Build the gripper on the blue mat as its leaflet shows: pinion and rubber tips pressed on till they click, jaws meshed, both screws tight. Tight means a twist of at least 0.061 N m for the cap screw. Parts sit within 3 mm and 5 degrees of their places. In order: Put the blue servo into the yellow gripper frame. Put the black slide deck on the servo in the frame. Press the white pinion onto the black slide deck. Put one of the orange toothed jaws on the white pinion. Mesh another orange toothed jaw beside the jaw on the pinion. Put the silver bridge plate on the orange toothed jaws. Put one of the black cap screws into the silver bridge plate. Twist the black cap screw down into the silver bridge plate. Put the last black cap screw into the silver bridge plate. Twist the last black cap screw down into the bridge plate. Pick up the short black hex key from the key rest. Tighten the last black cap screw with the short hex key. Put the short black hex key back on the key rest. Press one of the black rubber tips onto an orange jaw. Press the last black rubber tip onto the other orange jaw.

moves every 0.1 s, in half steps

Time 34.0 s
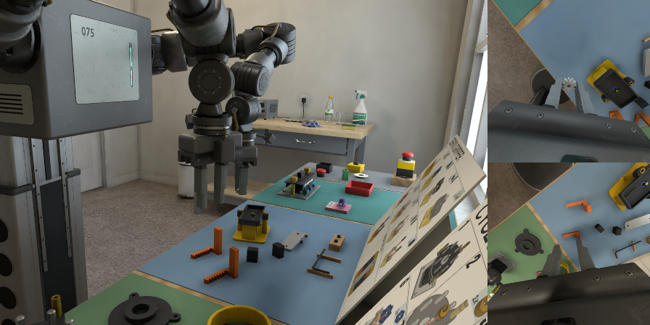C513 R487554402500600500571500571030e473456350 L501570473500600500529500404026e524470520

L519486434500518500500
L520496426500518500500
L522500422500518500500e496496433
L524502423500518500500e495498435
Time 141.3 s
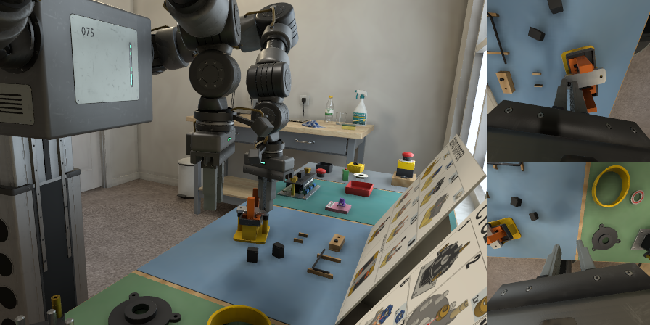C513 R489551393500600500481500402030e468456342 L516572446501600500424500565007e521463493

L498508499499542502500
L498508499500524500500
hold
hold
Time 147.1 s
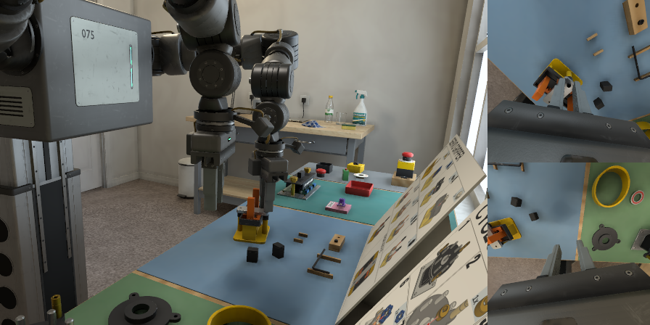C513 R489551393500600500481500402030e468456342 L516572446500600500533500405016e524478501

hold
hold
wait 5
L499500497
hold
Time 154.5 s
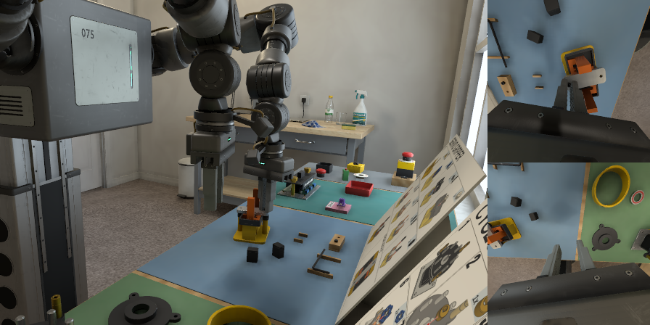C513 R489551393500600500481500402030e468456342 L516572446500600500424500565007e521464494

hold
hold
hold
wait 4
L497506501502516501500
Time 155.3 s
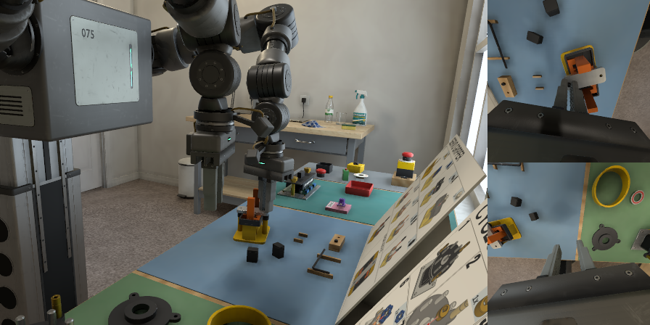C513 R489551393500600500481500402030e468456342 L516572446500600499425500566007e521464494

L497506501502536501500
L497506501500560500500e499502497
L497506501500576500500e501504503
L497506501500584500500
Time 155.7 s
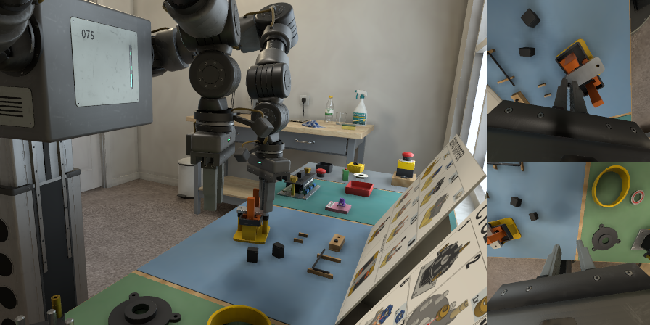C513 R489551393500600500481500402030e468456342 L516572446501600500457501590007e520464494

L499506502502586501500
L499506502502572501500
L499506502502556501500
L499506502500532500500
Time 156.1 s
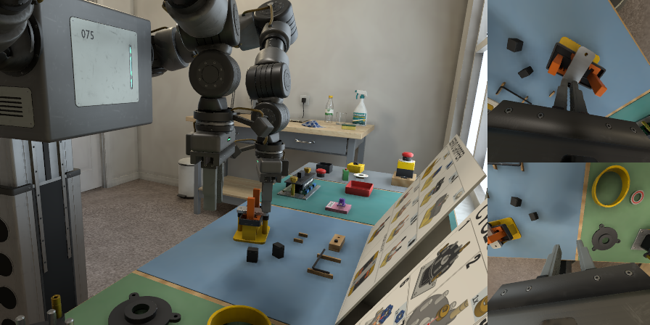C513 R489551393500600500481500402030e468456342 L516572446500600500501500600007e520462492

hold
hold
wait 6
L499502502502500501514
L499500502502500501509
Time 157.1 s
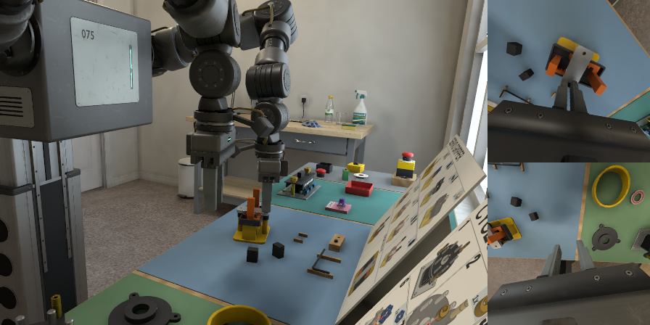C513 R489551393500600500481500402030e468456342 L516572446500600500502500600007e520462492

hold
L499498502
hold
hold
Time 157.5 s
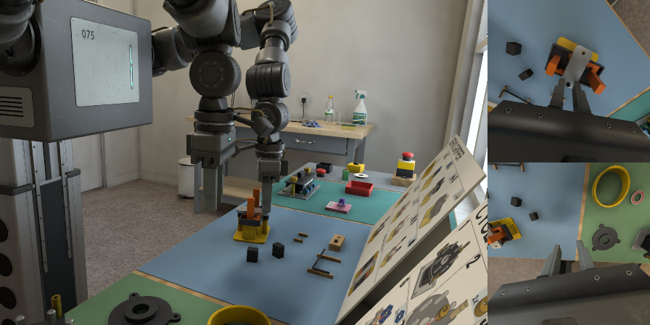C513 R489551393500600500481500402030e468456342 L516572446500600500502500600016e519461492

hold
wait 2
L500500500500478500500
L500500500500452500500
L498500499500420500500
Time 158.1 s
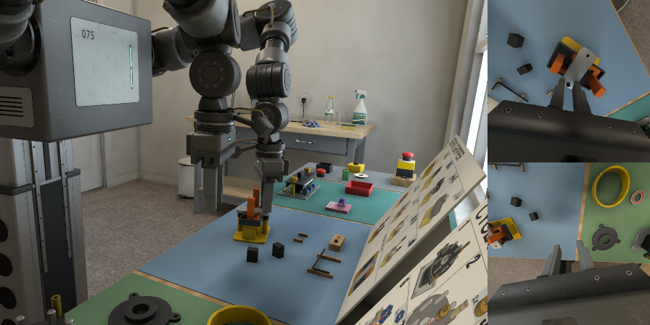C513 R489551393500600500481500402030e468456342 L516572446500600500482500598016e520462492

L498500499498398499500
L500498500498384499500
L499498502500382500500
L500500500500380500500e505516509
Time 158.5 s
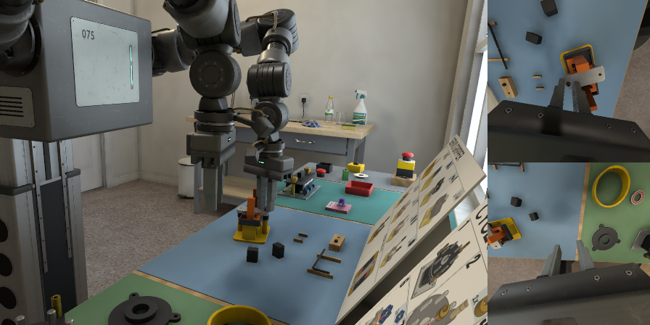C513 R489551393500600500481500402030e468456342 L516572446500600500420500560016e522466496

L498502499500382500500
L499502497500382500500
L501500498500380500500
L502500501500380500500
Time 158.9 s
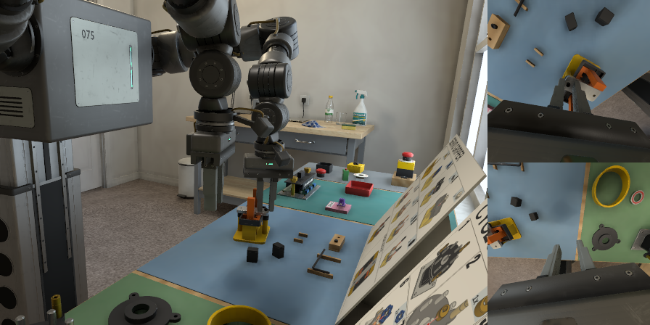C513 R489551393500600500481500402030e468456342 L516572445500600500401500485016e523471497

L502500501500382500500
L500500500500382500500
L498500499500380500500e503518508
L498500499500382500500
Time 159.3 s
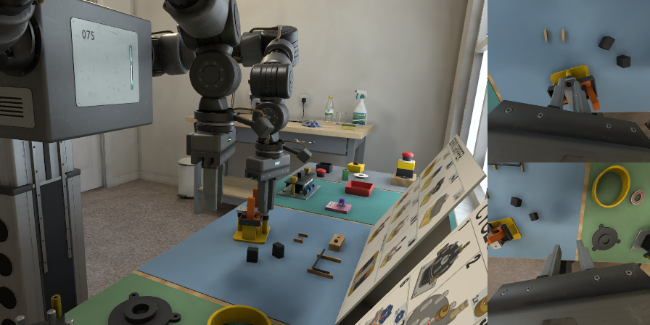C513 R489551393500600500481500402030e468456342 L516572445500600500449500414016e524476500

L498500499500382500500
L500500500500382500500e501516503
L499500502500382500500e499496497
L499500502500382500500
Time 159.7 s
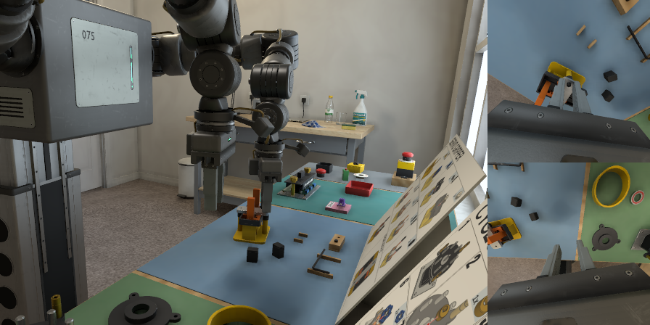C513 R489551393500600500481500402030e468456342 L516572446500600500516500401016e524477500

L498498499500382500500e500502500
L498500499502380501500e500496496
L500498500500380500500
L500498500500382500500e501506503
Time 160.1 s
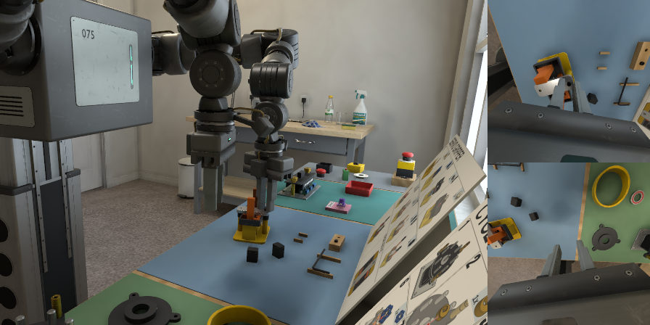C513 R489551393500600500481500402030e468456342 L516572446500600500582500442016e524477500

L499500502500382500500e500496500
L500500500500382500500
L500500500500382500500e500502500
L500502500500380500500e500498500
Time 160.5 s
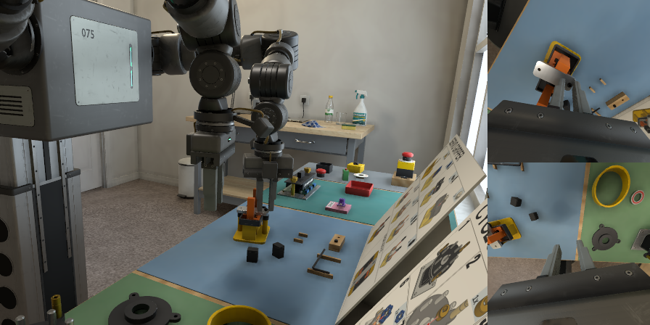C513 R489551393500600500481500402030e468456342 L516572446500600500596500527016e524477500

L503498499500386500500e499492497
L500498500500404500500
L498500499500426500500
L498502499500458500500
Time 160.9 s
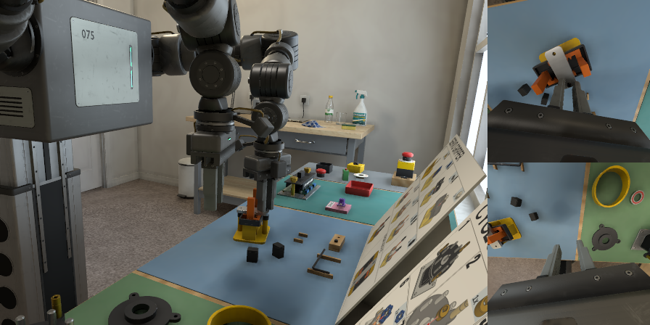C513 R489551393500600500481500402030e468456342 L516572446500600500572500569016e524478500

L500500500
hold
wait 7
L500500500
L503500499
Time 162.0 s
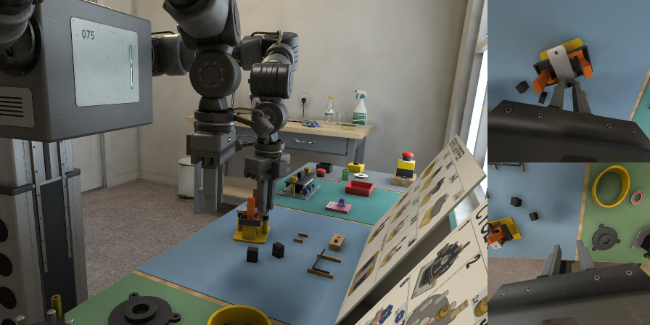C513 R489551393500600500481500402030e468456342 L516572446500600500570500572016e524478500

hold
hold
hold
L500500500500500500484
hold
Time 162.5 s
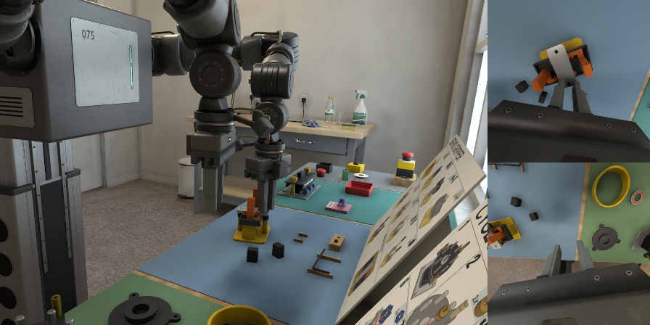C513 R489551393500600500481500402030e468456342 L516572445500600500570500571016e524478500

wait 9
L500502500
L500504500
hold
hold
L500504500500514500500
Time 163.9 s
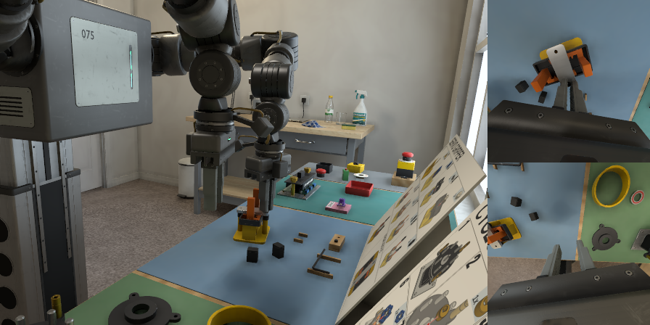C513 R489551393500600500481500402030e468456342 L516572445500600500570500571007e524479500

L498504499500532500500
L500506500500554500500e498488495
L500506500499570502500
L500506500499580502500
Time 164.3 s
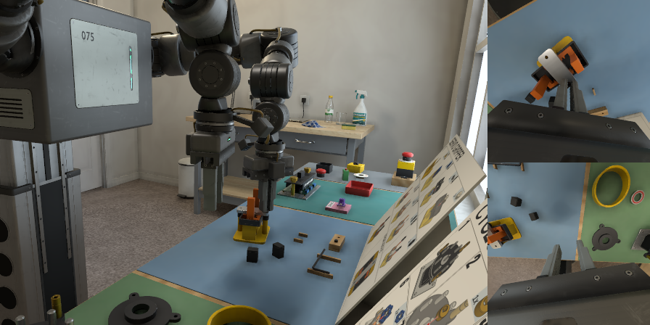C513 R489551393500600500481500402030e468456342 L516572445500600500591500541007e524476499

L500504500500582500500
L500506500500582500500
L500506500500580500500e498484490
L500504500500568500500
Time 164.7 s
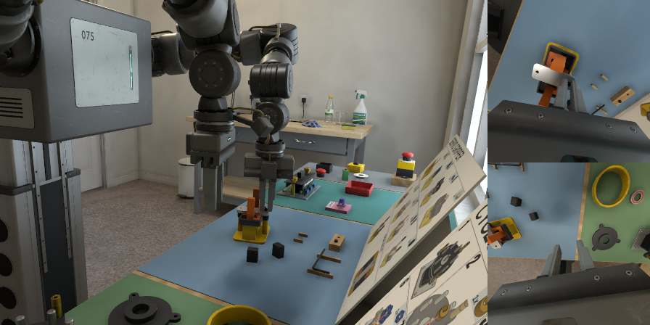C513 R489551393500600500481500402030e468456342 L516572445500600500599500490007e523474499

L500504500500550500500
L500504500500530500500
hold
hold
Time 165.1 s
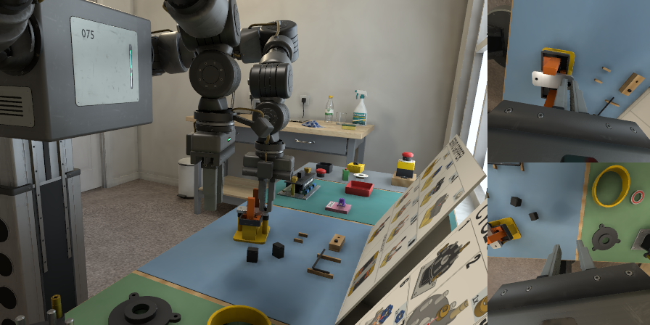C513 R489551393500600500481500402030e468456342 L516572445500600500596500472007e523472498

hold
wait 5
L500504500500514500500
L499504502500532500500
L501504503500556500500
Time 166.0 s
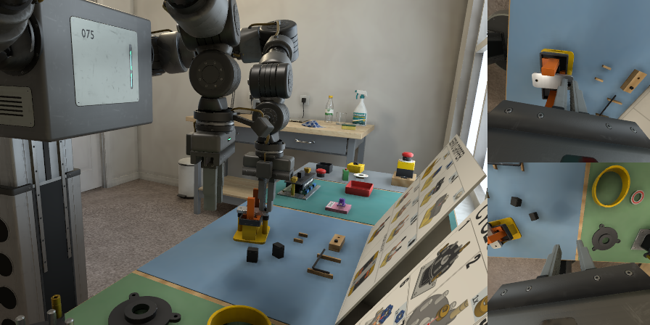C513 R489551393500600500481500402030e468456342 L516572445500600500592500460007e523472498

L502504501500570500500
L502504501500580500500
L500504500501582498500e495482487
L500504500501582498500
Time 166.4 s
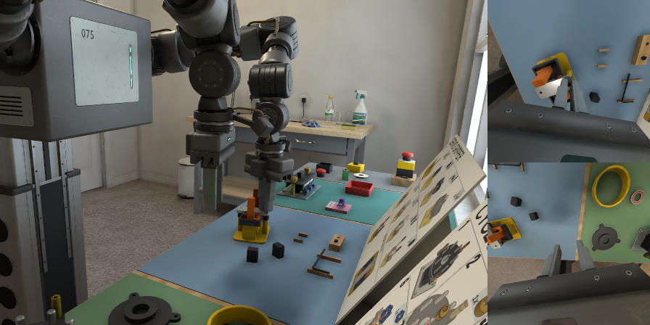C513 R489551393500600500481500402030e468456342 L516572445500600500560500420007e522469496

L502504501500580500500
L502504501500568500500
L502504501500550500500
L502504501500528500500
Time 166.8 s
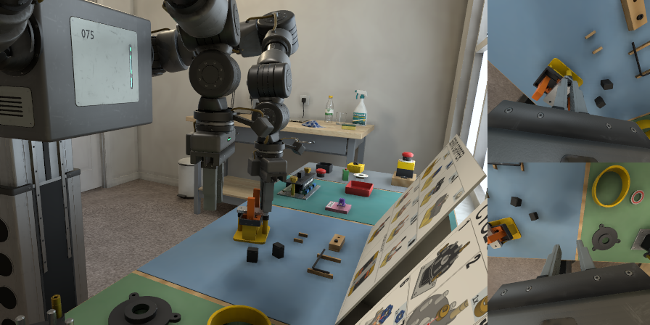C513 R489551393500600500481500402030e468456342 L516572446500600500526500403007e522467495

L503504499500512500500
hold
hold
hold
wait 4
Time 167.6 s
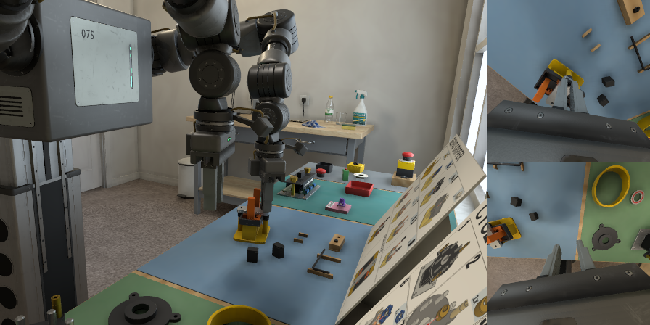C513 R489551393500600500481500402030e468456342 L516572445500600500521500402007e522467495

L500504500500516500500
L500504500500532500500e498492495
L502504501500554500500
L502504501500570500500
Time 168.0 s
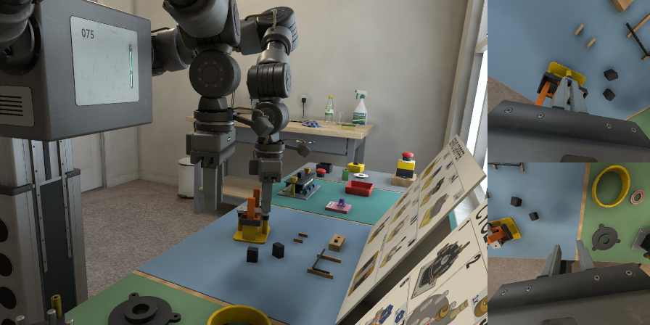C513 R489551393500600500481500402030e468456342 L516572446500600500496500400007e521466494

L502504501500580500500
L503506499500582500500
L503504499500582500500e499500497
L501504498498580499500
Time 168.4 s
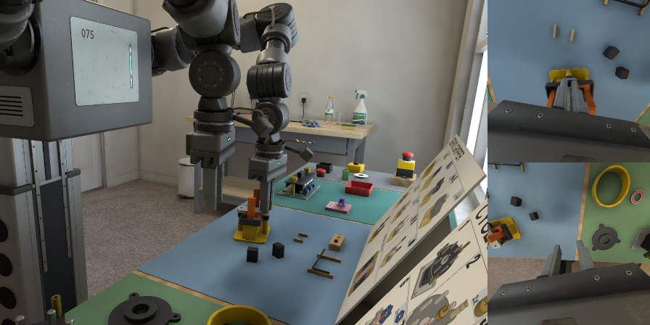C513 R489551393500600500481500402030e468456342 L516572446500600500446500416007e520464493

L501504498498568499500
L501506498500550500500
L501506498500528500500
L501506498500512500500
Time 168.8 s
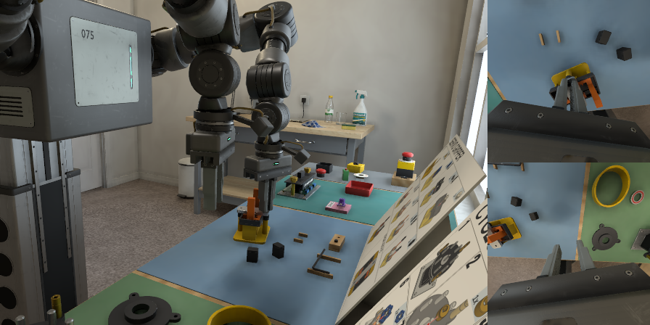C513 R489551393500600500481500402030e468456342 L516572446500600500424500435007e520463493

hold
hold
hold
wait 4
L501506498500516500500
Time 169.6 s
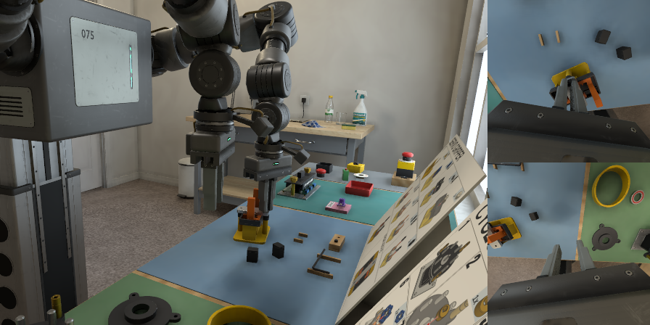C513 R489551393500600500481500402030e468456342 L516572446500600500423500436007e520463493

L501506498500534500500
L501506498500556500500e504508506
L501506498498570499500
L501504498497578501500
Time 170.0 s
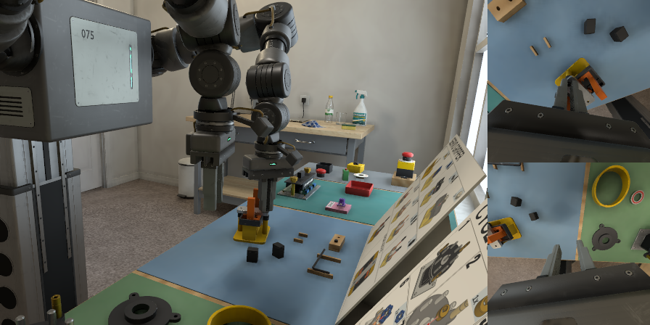C513 R489551393500600500481500402030e468456342 L516572446500600500405500469007e520463493

L501504498499582502500e502506501
L501504498500582500500e503510503
L501504498500580500500
L501504498500568500500
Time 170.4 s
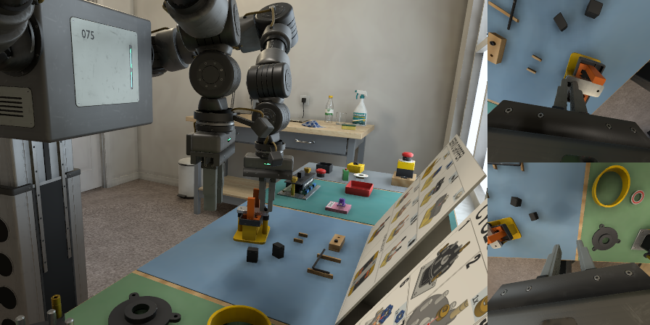C513 R489551393500600500481500402030e468456342 L516572446500600500402500521007e520464493

L501504498500552500500
L501504498500528500500
hold
hold
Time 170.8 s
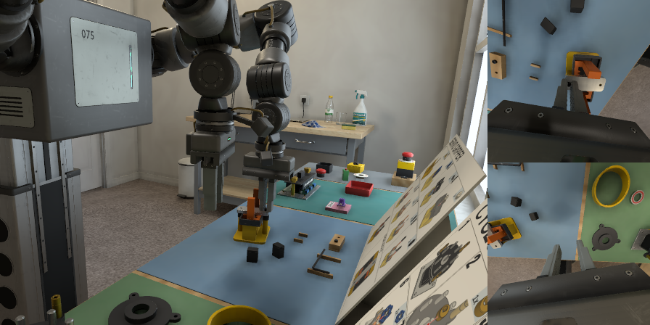C513 R489551393500600500481500402030e468456342 L516572446500600500407500537007e520463492

L501504498498502499500
hold
hold
hold
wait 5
